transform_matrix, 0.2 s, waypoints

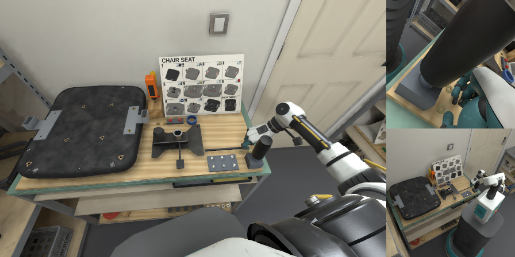R 354 -419 39, 1 2 -100, 22 97 2, 15, tips 17 26 106, 17 69 108, 7 44 74, -10 40 66, -22 39 60. Base. Head -20 50. Camera 71 -32 677, 59 -22 -78, -34 -94 0
matrix: -0.975 0.223 0.007 0.354 0.223 0.975 0.020 -0.419 -0.002 0.021 -1.000 0.039; gripper: 0.015; thumb: 0.017 0.026 0.106; index: 0.017 0.069 0.108; middle: 0.007 0.044 0.074; ring: -0.010 0.040 0.066; little: -0.022 0.039 0.060
base: 0.000 0.000 0.000
head: -0.348 0.873

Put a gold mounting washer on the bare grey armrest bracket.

matrix: -0.975 0.223 0.007 0.356 0.223 0.975 0.020 -0.420 -0.002 0.021 -1.000 0.027; index: 0.017 0.068 0.108; little: -0.021 0.039 0.060
base: 0.000 -0.001 -0.001
